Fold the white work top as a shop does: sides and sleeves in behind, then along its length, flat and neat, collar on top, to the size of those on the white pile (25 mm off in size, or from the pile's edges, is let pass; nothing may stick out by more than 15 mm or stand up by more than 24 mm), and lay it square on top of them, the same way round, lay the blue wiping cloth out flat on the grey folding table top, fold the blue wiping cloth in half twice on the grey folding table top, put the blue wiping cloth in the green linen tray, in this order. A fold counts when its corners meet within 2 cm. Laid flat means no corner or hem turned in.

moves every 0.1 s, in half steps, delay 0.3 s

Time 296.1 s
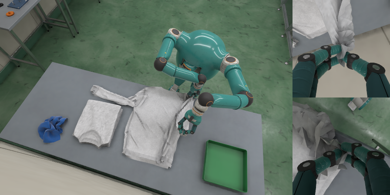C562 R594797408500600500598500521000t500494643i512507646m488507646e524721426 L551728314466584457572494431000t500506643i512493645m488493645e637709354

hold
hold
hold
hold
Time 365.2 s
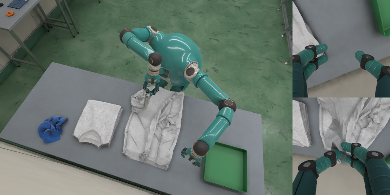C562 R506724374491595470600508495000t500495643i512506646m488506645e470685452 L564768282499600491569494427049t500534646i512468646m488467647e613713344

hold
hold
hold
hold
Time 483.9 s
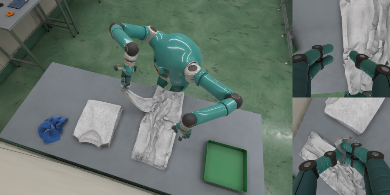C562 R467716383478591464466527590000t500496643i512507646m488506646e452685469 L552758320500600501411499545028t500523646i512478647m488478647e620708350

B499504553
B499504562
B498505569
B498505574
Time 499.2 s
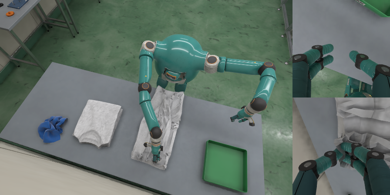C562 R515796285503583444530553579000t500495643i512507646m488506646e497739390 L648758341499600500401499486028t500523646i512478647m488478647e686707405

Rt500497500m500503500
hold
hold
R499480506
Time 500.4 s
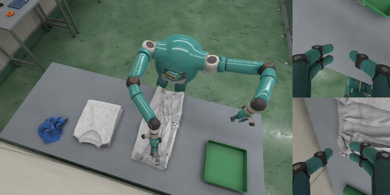C562 R510781297501585448528550582029t500476645i512522647m488522647e478727393 L648758341499600500401499486028t500523646i512478647m488478647e686707405

R459468586519498507500
R459468586519498507500
R461468585518498505500
R461468585518496505500
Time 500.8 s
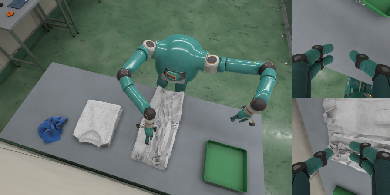C562 R502774315498591458524541588029t500476645i512522647m488522647e463718401 L648758341499600500401499486028t500523646i512478647m488478647e686707405

R459468586516496506500m500501500
R458474584518498505500
R456478585517498503500t500498500i500502500m500502500e460476551 Le498500501
R455484583514496500500m500502500
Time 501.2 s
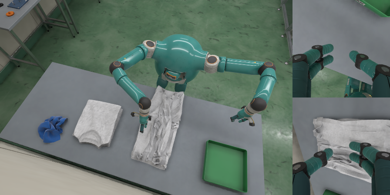C562 R493767333495595469521532592029t500476645i512522647m488522647e452711410 L648758341499600500401499486028t500523646i512478647m488478647e686707405

R454486586513496498500t500496500i500504500m500503500
R454488586514496495500
R453492585514496495500t500496500i500504500m500504500
R453494585513496498500
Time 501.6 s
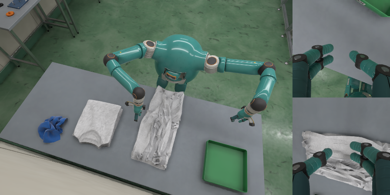C562 R483763352493597478518523596032t500475646i512524647m488524647e443706422 L648759341499600500401499486028t500523646i512478647m488478647e686707405

R454492586513496498500t500497500i500504500m500504500
R454490586512496497500
R453492585512496497500t500497500i500504500m500504500
R453492585512496497500
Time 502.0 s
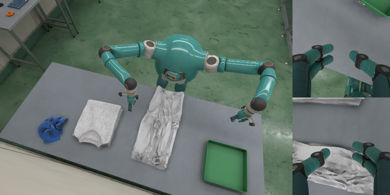C562 R473761371496599487516514598040t500471646i512528647m488528647e433706437 L648758341499600500401499486028t500523646i512478647m488478647e686707405

R457494582512496497500t500497500
R464494568511496498500
R473496550509498499500i500501500m500501500
R486498526
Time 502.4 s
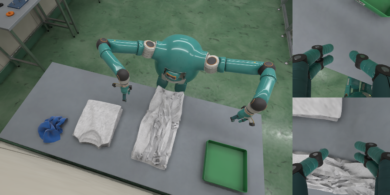C562 R463759389499600495513506599047t500468646i512532647m488532647e428706455 L648758341499600500401499486028t500523646i512478647m488478647e686707405

R496500508
hold
hold
Rt500504501i500499501m500499501
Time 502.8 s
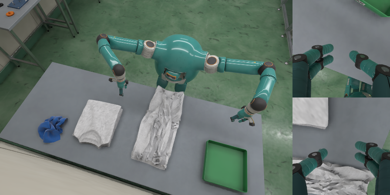C562 R458758398500600499512501599049t500466646i512533647m488533647e426706466 L648758341499600500401499486028t500523646i512478647m488478647e686707405

Rt500521504i500495504m500495504
Rt500543500i500487507m500487507
Rt500559489i500481507m500481507
Rt500553481i500481504m500481504
Rt500532484i500488501m500488501
Rt500518488i500492500m500492500
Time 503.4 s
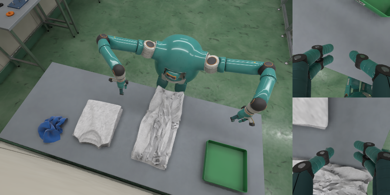C562 R458758398499600500512501599026t500486650i512529651m488529651e426706465 L648758341499600500401499486028t500523646i512478647m488478647e686707405

Rt500510493i500486498m500486498
Rt500508494i500440466m500440466
Rt500498494i500428404m500427403
Rt500493491i500469369m500470367
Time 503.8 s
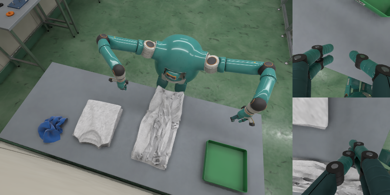C562 R458758398499600500512501599000t500521644i512523657m488523657e426706465 L648758341499600500401499486028t500523646i512478647m488478647e686707405

Rt500496489i500510383m500511382
Rt500505489i500532420m500534419
Rt500502497
Rt500501499
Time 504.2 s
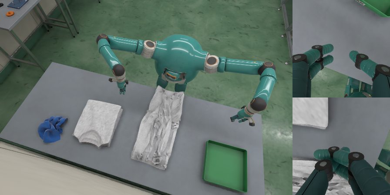C562 R458758398499600500512501599000t500506646i512460602m488460601e426706465 L648758341499600500401499486028t500523646i512478647m488478647e686707405

Ri500527457
Rt500498501i500516460m500519461
Rt500480510i500498485m500498482
Rt500458513i500496534m500494530
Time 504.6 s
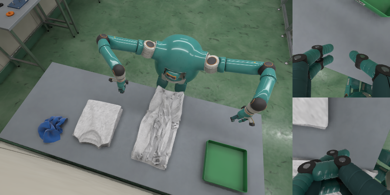C562 R458758398499600500512501599000t500505638i512466565m488465565e426706465 L648758341499600500401499486028t500523646i512478647m488478647e686707405

Rt500441509i500535574m500530572
Rt500439500i500602577m500596578
Rt500450494i500618564m500612566
Rt500462492
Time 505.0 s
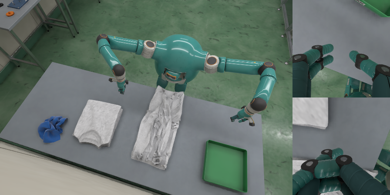C562 R458758398499600500512501599000t500489647i512458574m488457574e426706465 L648758341499600500401499486028t500523646i512478647m488478647e686707405

Rm500613559
hold
hold
Rt500469491m500616559
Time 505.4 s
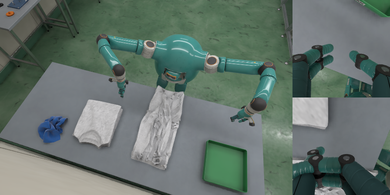C562 R458758398499600500512501599000t500457655i512452590m488452590e426706465 L648758341499600500401499486028t500523646i512478647m488478647e686707405

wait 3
Rt500474492
Rt500475493i500611561m500619558
R510504493t500490494i500591556m500589556
R528510484t500495491i500591555m500595557
R549518472t500495492i500596557m500594556e508494451
R567524460500502500500t500481494i500594557m500588557
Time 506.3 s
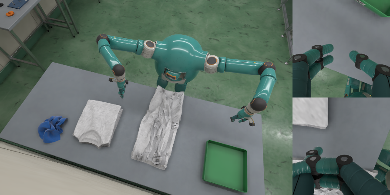C562 R458758398499600499512501599000t500455655i512450590m488450590e426706465 L648758341499600500401499486028t500523646i512478647m488478647e686707405

R578526455t500479496i500587556m500583556
R581528452501504497500t500472498i500593558m500591558
R580528451t500475499i500586556m500584557
R582528450500502500500t500471499i500591558m500592557e536498413
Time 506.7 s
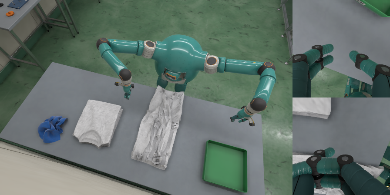C562 R470762391499600500513500599000t500479648i512451589m488451589e428706455 L648758341499600500401500486028t500523646i512478647m488478647e686708405

R583528451498502501500t500479499i500585556m500585556
R580528451497504499500t500477499i500582558m500590558
R580528451499504498500t500474499m500584556
R580528454t500477499i500584556
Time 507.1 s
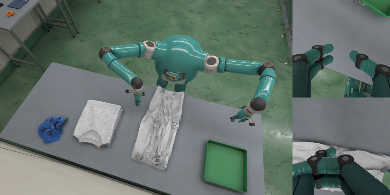C562 R487769381500600500515500599000t500483647i512452589m488452589e434706436 L648759341500600500401500486028t500523646i512478647m488478647e686708405

R580528454500502500500t500480499i500578557m500578557
R580528454t500479501i500580558m500574556
R581530452499502498500t500499500i500557556m500552553
R581530452499504498500t500493501i500563557m500560556
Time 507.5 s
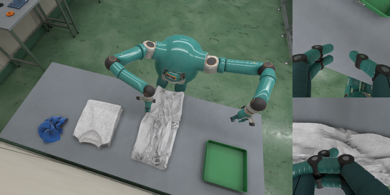C562 R505775371500600500517500599000t500488645i512452589m488452590e445708418 L648758341500600500401500486028t500523646i512478647m488478647e686708405

R579530452t500498500i500550552m500557556e573514448
R575528454497502499500t500488502i500555554m500561556
R567530460497502499500t500492501i500548552m500554554
R557536466t500483502i500560554m500556552
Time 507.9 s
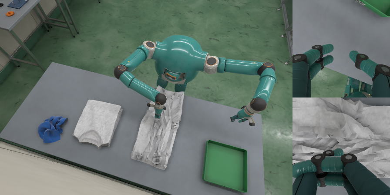C562 R523781360500600501519499598000t500496644i512456591m488456591e460713404 L648758341500600500401500486028t500523646i512478647m488478647e686708405

R545534470t500480502i500558553m500565554
R535536477t500480502m500564553
R525536483t500480503m500559553
R517534489t500481502m500564554
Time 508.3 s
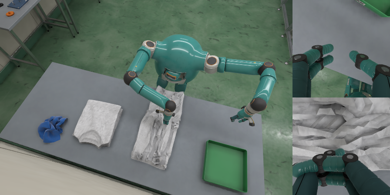C562 R536788352500600500520500598000t500498643i512457592m488457592e475717396 L648758341499600500401500486028t500523646i512478647m488478647e686707405

R510530493t500480503m500559553
R505528497t500480503m500564554
R502522499m500558551
R500516500m500560553
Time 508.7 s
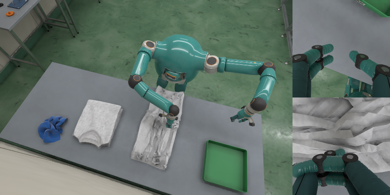C562 R541795349500600500520500598000t500499642i512457591m488457592e482722393 L648758341499600500401499486028t500523646i512478647m488478647e686707405

R500510500m500564554
hold
hold
hold
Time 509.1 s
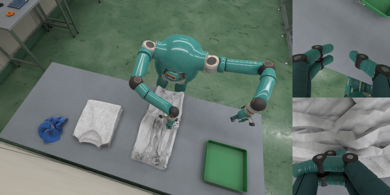C562 R542800349500600500520500598000t500499641i512457591m488457592e483725392 L648758341499600500401499486028t500523646i512478647m488478647e686707405

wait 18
Rt500482504i500560555m500557554
R499492498t500488504i500550554m500551554
R499482498t500493504i500541550m500541550
R499472498t500486503i500552552m500552552
R498464501t500494501i500545552m500545552
R498460501t500489501i500556554m500556554
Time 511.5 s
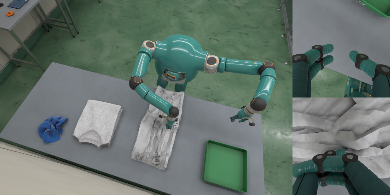C562 R542800349500600500520500598000t500499642i512457592m488457592e483725392 L648758341499600500401499486028t500523646i512478647m488478647e686707405

R500460500t500493502i500548555m500548554
R500460500t500488502i500553554m500547550
R500460500t500492502i500541551m500543550
R501462502t500487502i500551551m500555553
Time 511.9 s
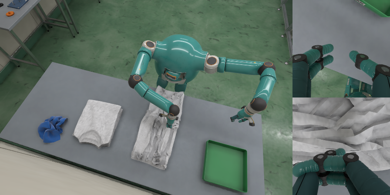C562 R541792348500600499520500598000t500499643i512458592m488458593e482721393 L648758341499600500401499486028t500523646i512478647m488478647e686707405

R501462502t500493503i500541551m500548553
R500468500t500485503i500550551m500547549
R498476501t500476504i500564554m500559551
Rt500471503i500566552m500571553
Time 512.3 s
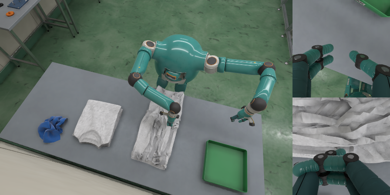C562 R541784349500600500520500598000t500500643i512458592m488458593e482717393 L648758341499600500401499486028t500523646i512478647m488478647e686707405

R500496500t500464503i500573553m500578553
Rt500456503i500582555m500587554
Rt500451504i500595555m500592554
Rt500443505i500600556m500599555
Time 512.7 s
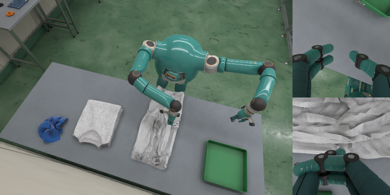C562 R541778349500600499520500598000t500499643i512458592m488458593e482714394 L648758341499600500401499486028t500523646i512478647m488478647e686707405

Rt500439504i500611556m500610556
Rt500438499i500616556m500612557
Rt500451496i500618556
Rt500459493m500615556
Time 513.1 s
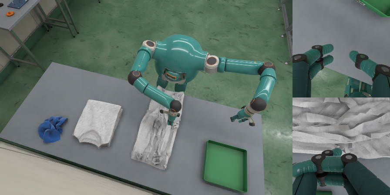C562 R541778349500600500520500598000t500489647i512455591m488455592e482714394 L648758341499600500401499486028t500523646i512478647m488478647e686707405

Rt500464493
Rm500620543
hold
hold
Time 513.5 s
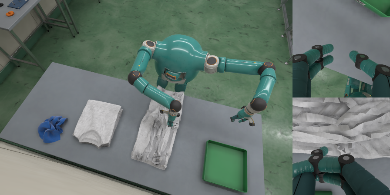C562 R541779349500600500520500598000t500466654i512452592m488452605e482714394 L648758341499600500401499486028t500523646i512478647m488478647e686707405

Rm500613539
Rm500612539
Rm500618536
Rm500617537
Rm500613538
Rm500611538
Rm500618536
Rm500613538
Rm500612539
Rm500618536
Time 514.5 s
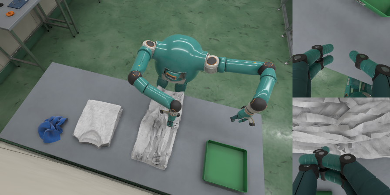C562 R541779349500600500520500598000t500469655i512455610m488455611e482714394 L648758341499600500401499486028t500523646i512478647m488478647e686707405

Rm500617537
Rm500613538
Rm500610538
Rm500618536
Rm500613538
Rm500612538
Rm500618536
Rm500617536
Rm500612538
Rm500610538
Rm500618536
Rm500613538
Rm500612538
Rm500618536
Rm500617536
Rm500612538
Rm500610538
Rm500617536
Rm500613538
Rm500611538
Rm500618536
Rm500617536
Rm500612538
Rm500610538
Rm500617536
Rm500612538
Rm500611538
Rm500618536
Rm500616536
Rm500612538
Rm500610538
Rm500617536
Rm500612538
Rm500611538
Rm500618536
Rm500616536
Rm500612538
Rm500610538
Rm500617536
Rm500612538
Rm500611538
Rm500617536
Rm500616536
Rm500612538
Rm500610538
Rm500617536
Rm500612538
Rm500611538
Rm500617536
Rm500616536
Rm500612538
Rm500610538
Rm500617536
Rm500612538
Rm500611538
Rm500617536
Rm500616536
Rm500612538
Rm500610538
Rm500617536
Rm500612538
Rm500611538
Rm500617536
Rm500616536
Rm500612538
Rm500610538
Rm500617536
Rm500612538
Rm500611538
Rm500617536
Rm500616536
Rm500612538
Rm500610538
Rm500617536
Rm500612537
Rm500611538
Rm500617536
Rm500616536
Rm500612537
Rm500610537
Rm500617535
Rm500612537
Ri500610538m500602539
Rt500452489i500617536m500612537
Rt500440481i500625532m500624533
Rt500433475i500635526m500636525
Rt500429472i500641522m500641522
Rt500425472i500646518
Rt500426474i500645519
Rt500425474i500642522
Rt500425473i500640523
Ri500646519m500647518
Ri500642522m500646519
Rm500643522
Ri500647519m500643522
Ri500646519m500642521
Ri500643522m500642521
Ri500642522
Rt500425473i500641523
Ri500647518
Ri500646519
Ri500643522
Rt500426473
Ri500642522
Ri500641523
Ri500647518
Ri500646519
Ri500643522
hold
Ri500642522
Ri500641523
Ri500647518
Ri500646519
Ri500643522
hold
Rt500438483i500633528m500634527
Rt500453492i500620536m500618535
Rt500485502i500598543m500599542
Rt500520500i500569545m500568545
Rt500551486i500546538m500546538
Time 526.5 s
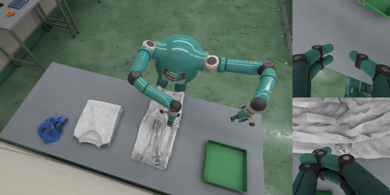C562 R541779349500600500520500598000t500473653i512454612m488453612e482714394 L648758341499600500401499486028t500523646i512478647m488478647e686707405

Rt500549478i500533522
Rt500538480i500519510m500513506
Rt500530481m500505502
Rt500524485i500505502m500505502
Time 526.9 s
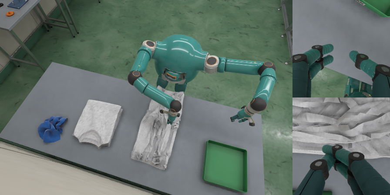C562 R541779349500600500520500598000t500500651i512484643m488487647e482714394 L648758341499600500401499486028t500523646i512478647m488478647e686707405

Rm500505502
Rt500522485m500505501
Rt500521486i500504501m500505501
Rt500522485
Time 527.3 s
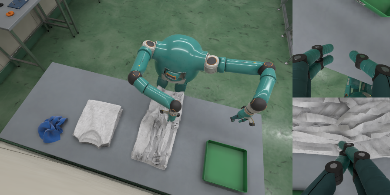C562 R541779349500600500520500598000t500517646i512503653m488503654e482714394 L648758341499600500401499486028t500523646i512478647m488478647e686707405

Rt500520486i500503501m500506502
Rt500518488i500504501m500507502
Rt500497502i500521504m500523504
Rt500464511i500555500m500556499
Rt500430508i500582488m500582487
Rt500400494i500592477m500589476
Rt500411475i500556475
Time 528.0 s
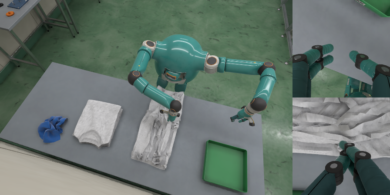C562 R541779349500600500520500598000t500517646i512504653m488504654e482714394 L648758341499600500401499486028t500523646i512478647m488478647e686707405

hold
Rt500472480i500512490m500512491
Rm500506495
hold
